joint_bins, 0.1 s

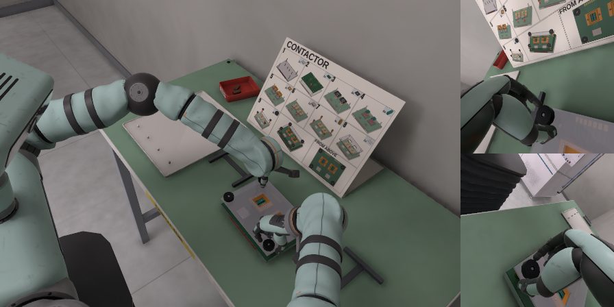R joints 89 61 -79 85 155 -84 -54, 511 -155 918, -1 0 -100, -38 92 0, 22, tips 13 15 105, 13 63 105, 5 37 62. L joints 120 14 -118 58 127 -96 149, 615 21 919, 0 0 -100, -56 -83 0, 22, tips 13 -15 104, 13 -63 105, 5 -36 62. Torso joints 199. Base. Camera 211 -488 1647, 36 61 -70, 86 -51 0

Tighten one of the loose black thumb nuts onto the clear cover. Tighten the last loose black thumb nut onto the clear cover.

128 128 128 128 128 128 128 70 128 128 128 128 128 128 128 128 128 128 128 128 128 128 128 128 70 128 128 128 128 128 128 128 128 128 128 128 128 128
